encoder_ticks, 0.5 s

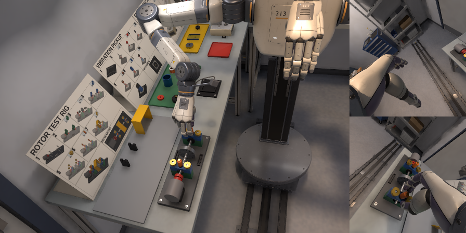R joints 87 80 -104 127 45 -55 63, 471 -324 110, 0 0 -100, 100 0 0, 30, tips 15 24 124, 24 68 125, 7 69 125, -10 40 63, -21 39 56. L joints 108 12 -60 91 70 -115 70, 508 -7 487, 0 0 -100, -100 0 0, 96, tips 15 12 123, 21 -106 124, 4 -106 125, -13 -107 122, -28 -104 102. Torso joints 743. Base. Camera 1126 -37 948, -61 -32 -73, -30 94 -16
3033,2964,863,3495,2564,1427,2759,30,15,24,124,24,68,125,7,69,125,-10,40,63,-21,39,56,3277,2180,1368,3084,2843,738,2843,96,15,12,123,21,-106,124,4,-106,125,-13,-107,122,-28,-104,102,743,0,0,2048

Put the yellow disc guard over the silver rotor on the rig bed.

3033,3028,901,3516,2534,1266,2954,29,15,24,125,24,68,125,6,69,125,-10,40,65,-21,39,60,3276,2180,1367,3083,2843,739,2842,96,15,12,123,21,-106,124,4,-106,125,-13,-107,122,-28,-104,102,743,0,0,2048
